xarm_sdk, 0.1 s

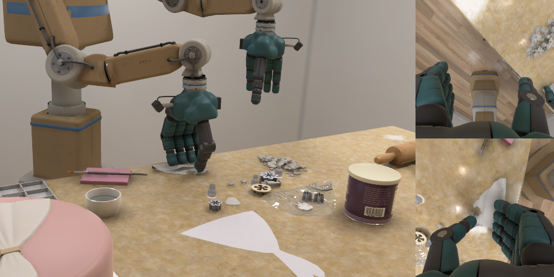R 543 -353 32, 3 -2 -100, -71 71 -4, 39, tips 0 -33 180, 43 31 184, 14 31 184, -14 31 184, -43 31 184. L 665 -9 155, 0 0 -100, 0 -100 0, 156, tips 0 97 180, 43 -93 183, 14 -93 183, -14 -93 183, -43 -93 183. Camera 815 -1515 456, -19 94 -30, 97 22 6
right.set_servo_cartesian([542.8, -352.9, 31.9, -177.8, 0.3, -135.1])
right.set_gripper_position(209)
right.move_thumb(0.0, -33.3, 180.4)
right.move_index(42.7, 31.0, 183.8)
right.move_middle(14.2, 31.0, 183.8)
right.move_ring(-14.2, 31.1, 183.8)
right.move_little(-42.7, 31.0, 183.8)
left.set_servo_cartesian([664.8, -9.1, 155.4, -179.8, 0.2, 0.2])
left.set_gripper_position(850)
left.move_thumb(0.0, 96.6, 180.2)
left.move_index(42.7, -93.4, 183.4)
left.move_middle(14.2, -93.4, 183.4)
left.move_ring(-14.2, -93.4, 183.4)
left.move_little(-42.7, -93.4, 183.4)

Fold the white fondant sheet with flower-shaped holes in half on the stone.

right.set_servo_cartesian([544.4, -354.8, 27.6, -182.2, 0.0, -135.0])
right.set_gripper_position(214)
right.move_thumb(0.0, -33.3, 180.6)
right.move_index(42.7, 30.0, 183.7)
right.move_middle(14.2, 30.0, 183.7)
right.move_ring(-14.2, 35.0, 183.7)
right.move_little(-42.7, 30.0, 183.7)
left.set_servo_cartesian([664.9, -9.3, 155.2, -179.8, 0.2, 0.2])
